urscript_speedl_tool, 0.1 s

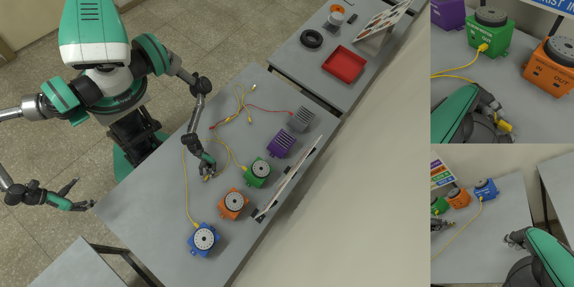R -444 1017 252, 51 57 65, 61 29 -74, 96, tips 15 -12 123, 21 106 124, 4 106 125, -13 107 122, -28 104 102. L 57 1173 379, -7 75 -66, -95 -25 -17, 16, tips 15 -26 124, 14 -70 126, 6 -43 74, -10 -40 66, -22 -39 59. Base. Camera 1207, 8 90 43, 100 -9 0

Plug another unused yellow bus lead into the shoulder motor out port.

speedl(in_tool([0.000, 0.000, 0.000, 0.00, 0.00, 0.00]), a=5) # right
rq_move(0) # right
set_thumb([0.000, 0.000, 0.000]) # right
set_index([0.000, 0.000, 0.000]) # right
set_middle([0.000, 0.000, 0.000]) # right
set_ring([0.000, 0.000, 0.000]) # right
set_little([0.000, 0.000, 0.000]) # right
speedl(in_tool([0.000, 0.001, -0.008, 0.00, 0.00, 0.00]), a=5) # left
rq_move(216) # left
set_thumb([0.000, 0.000, 0.000]) # left
set_index([0.000, 0.000, 0.000]) # left
set_middle([0.000, 0.000, 0.000]) # left
set_ring([0.000, 0.000, 0.000]) # left
set_little([0.000, 0.000, 0.000]) # left
set_base([0.000, 0.000, 0.00])
